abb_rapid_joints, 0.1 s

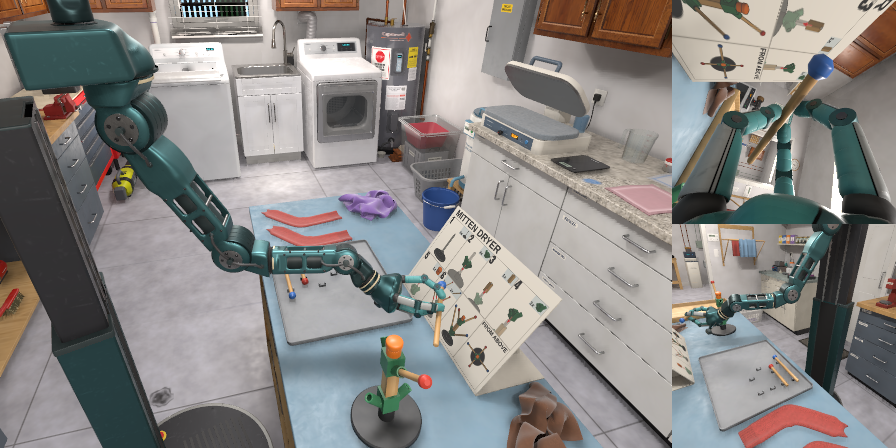R joints 30 22 69 -21 -45 33, 591 -388 180, 62 -79 -1, -4 -5 100, 20, tips 0 -12 153, 18 11 152, -18 11 154. Torso joints 806. Base. Camera 7 -872 834, 45 73 -52, 85 -52 1
MoveAbsJ [29.8,21.8,68.6,-20.9,-44.5,32.6], vmax, fine, tool0;
g_MoveTo 19.7;
Set_thumb [0.0,-11.9,153.2];
Set_index [18.3,10.6,151.8];
Set_middle [-18.5,10.7,154.0];
Set_torso [806.5];
Set_base [0.0,0.0,0.0];

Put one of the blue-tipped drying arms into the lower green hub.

MoveAbsJ [30.3,24.1,66.2,-20.8,-44.5,41.4], vmax, fine, tool0;
g_MoveTo 4.8;
Set_thumb [0.0,7.6,141.9];
Set_index [15.2,8.5,150.4];
Set_middle [-15.9,9.4,153.5];
